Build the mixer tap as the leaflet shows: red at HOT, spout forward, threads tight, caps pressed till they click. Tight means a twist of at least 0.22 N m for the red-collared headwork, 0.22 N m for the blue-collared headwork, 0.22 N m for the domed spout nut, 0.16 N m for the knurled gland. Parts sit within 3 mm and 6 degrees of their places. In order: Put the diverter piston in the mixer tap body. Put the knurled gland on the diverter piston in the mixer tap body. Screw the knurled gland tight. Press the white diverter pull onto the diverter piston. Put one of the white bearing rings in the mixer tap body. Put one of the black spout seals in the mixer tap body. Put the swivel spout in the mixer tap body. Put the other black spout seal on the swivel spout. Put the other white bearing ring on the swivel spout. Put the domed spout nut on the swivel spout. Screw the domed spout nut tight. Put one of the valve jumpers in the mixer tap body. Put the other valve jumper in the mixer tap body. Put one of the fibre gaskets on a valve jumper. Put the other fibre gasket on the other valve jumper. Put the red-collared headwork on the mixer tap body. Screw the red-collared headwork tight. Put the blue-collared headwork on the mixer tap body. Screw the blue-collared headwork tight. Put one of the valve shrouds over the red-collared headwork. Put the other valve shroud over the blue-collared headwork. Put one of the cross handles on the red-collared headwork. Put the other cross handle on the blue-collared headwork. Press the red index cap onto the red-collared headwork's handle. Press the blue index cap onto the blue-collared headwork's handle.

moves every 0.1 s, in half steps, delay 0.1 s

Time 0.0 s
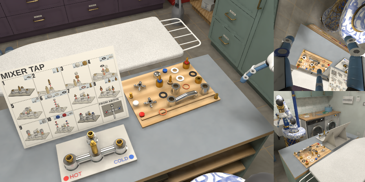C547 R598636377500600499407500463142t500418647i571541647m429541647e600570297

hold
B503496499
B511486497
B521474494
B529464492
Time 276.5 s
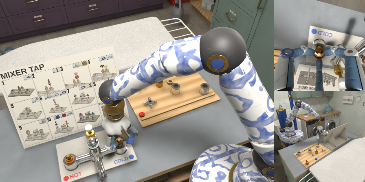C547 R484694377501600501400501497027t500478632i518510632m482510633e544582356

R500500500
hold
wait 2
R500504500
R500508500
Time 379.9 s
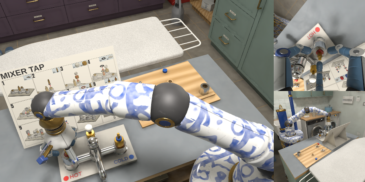C547 R441687362500600501436499577048t500468633i527516633m473516633e518605341

R500478500
R500490500
hold
hold
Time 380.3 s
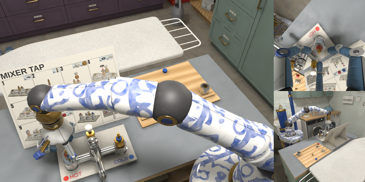C547 R441682362500600501436499577048t500468633i527516633m473516633e519604341

hold
R509484506t500497503i503502503m497501503
R521468512500498500500
R543464528
R565474542499498498500
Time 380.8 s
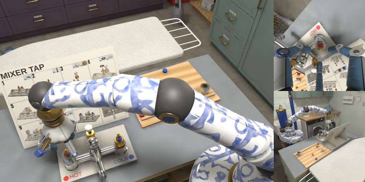C547 R443679363500600501435499576052t500466635i530517635m471517635e520601342

R580484553499498498500
R587492555500496500500
R590498558
R590502558499498498500
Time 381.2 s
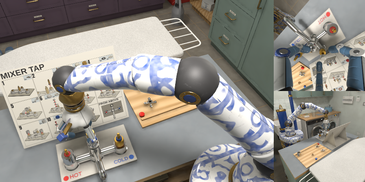C547 R459675373500600501434499575054t500466636i530518636m470517636e532589345

R590504558500496497500
R590506558e543470511
R592508559499498498500e540474511
R590510558499498498500e541478515
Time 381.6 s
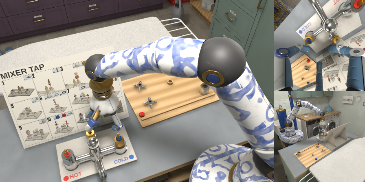C547 R478676385500600501432499573054t500466636i530518636m470517636e542581348

R590512558500496497500e539482519
R590512558e536484518
R588512557500498500500e533486518
R588514557500498500500
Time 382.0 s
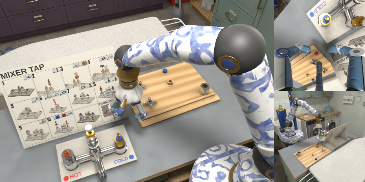C547 R497679397500600500431500572054t500466636i530518636m470517636e551576352

R588514557502496499500
R590514558500496497500
R588514557
R590516558500498500500
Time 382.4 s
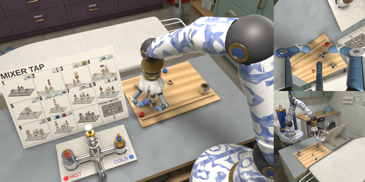C547 R516682409500600500429500570054t500466636i530518636m470517636e557574356

R590516558500496500500
R588516557
R588516557502498499500
R590518558502498499500
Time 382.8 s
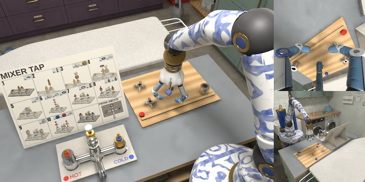C547 R534686421500600499427500569054t500466636i530518636m470517636e562575362

R590518558
R587520558500496497500
R588522557
R587524555500498500500e514522547
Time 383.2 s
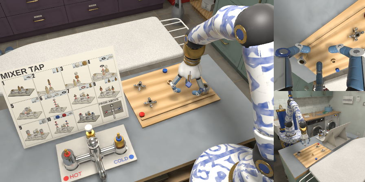C547 R553689433500600499426500567054t500466636i530518636m470517636e566577370

R580524553500498500500
R569524547
R551524532502498499500
R531524519
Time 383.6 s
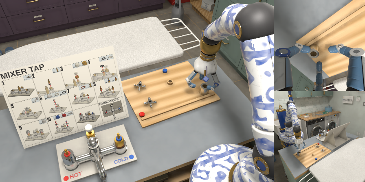C547 R570695443500600499425501566054t500466636i530518636m470517636e570582380

R514514509
hold
hold
hold
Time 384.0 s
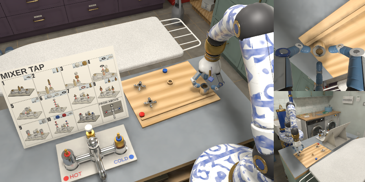C547 R574698446500600499424501565054t500466636i530518636m470517636e571584383

hold
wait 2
R500512500
R500524500
R500532500
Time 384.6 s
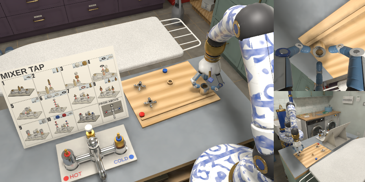C547 R574699446500600499424501565054t500466636i530518636m470517636e571584384

R500532500
R500528500
R500520500
R499510498
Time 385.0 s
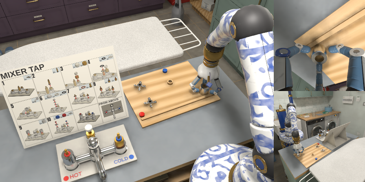C547 R574706446500600499424501565054t500466636i530518636m470517636e570587387

hold
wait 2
Rt500506497i495497497m504498497
hold
Rm504498497
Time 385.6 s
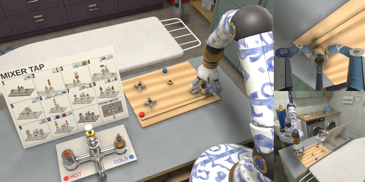C547 R574707446500600499424501565052t500467635i529517635m471517635e570588388

Rt500501499i497498499m503498499
Ri495497500m505497500
hold
Rt500501500i495497500m502499500
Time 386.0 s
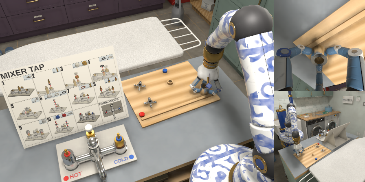C547 R574706446500600499424501565041t500471633i524514633m475514633e570588388

Rt500506500i500500499m500500499
R500498500t500501500i498499499m502499499
Rt500504498i493496496m508496496
R500494500t500507496i487493493m513492493
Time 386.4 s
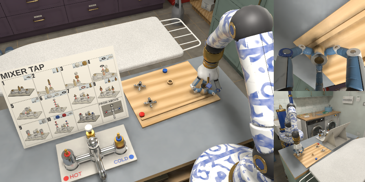C547 R574706446500600499424501565039t500472633i523513633m476514633e570587388

R500488500i489494494m512493494
R500482500m511494494
R500476500
R500474500
